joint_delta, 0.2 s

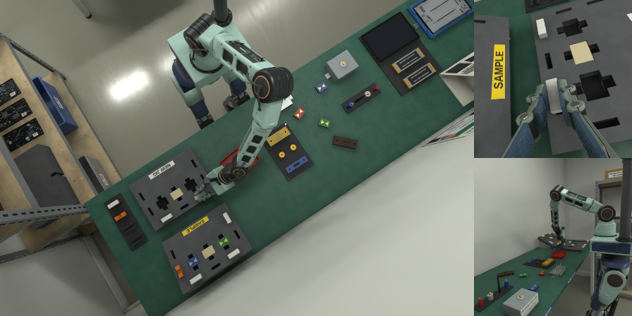R joints -13 59 -37 107 -48 19 -51, 474 -338 899, 0 -72 -69, -100 0 0, 17. Torso joints 430. Base. Camera 544 -196 2123, -10 6 -99, 54 84 0

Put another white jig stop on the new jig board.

R497506498499499496504491 B500500500
